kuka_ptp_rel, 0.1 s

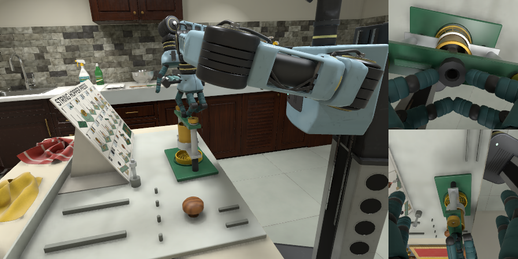R joints 114 22 -100 67 -55 93 23, 527 -71 241, -10 24 -97, -92 -38 0, 112, tips 18 -66 131, 19 66 131, -19 66 131, -19 -66 131. L joints 105 31 -90 101 -76 95 18, 439 76 174, 0 1 -100, 60 -80 0, 25, tips 19 19 109, 19 -22 109, -19 -6 108, -19 6 108. Torso joints 658. Base. Camera 295 754 377, 19 -92 -34, -98 -18 -4

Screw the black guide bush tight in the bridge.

R: PTP_REL {A1 0.00, A2 -0.01, A3 0.00, A4 -0.05, A5 0.01, A6 0.02, A7 -0.03}
L: PTP_REL {A1 -0.20, A2 0.19, A3 0.23, A4 0.11, A5 -0.15, A6 0.15, A7 -4.33}
L: GRIP(10.1)
